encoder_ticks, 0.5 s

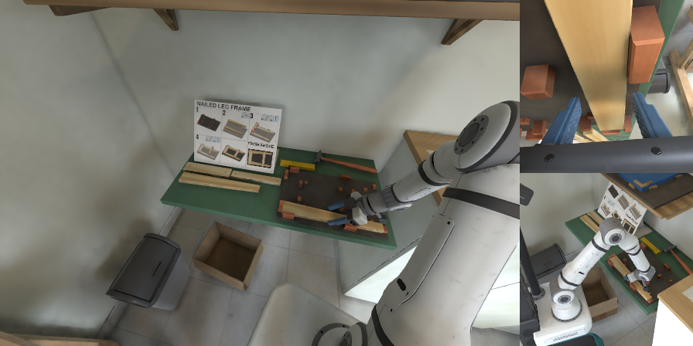R joints 2 35 122 54 52 28, 462 131 858, -17 64 -75, -97 -25 0, 58. Torso joints 477. Base. Head 29 47. Camera -6 189 1508, 60 33 -73, 49 -87 0
2066,2449,3436,2665,2639,2368,58,477,0,0,2048,2378,2583

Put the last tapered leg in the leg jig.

1950,2353,3443,2688,2650,2496,58,477,0,0,2048,2380,2583
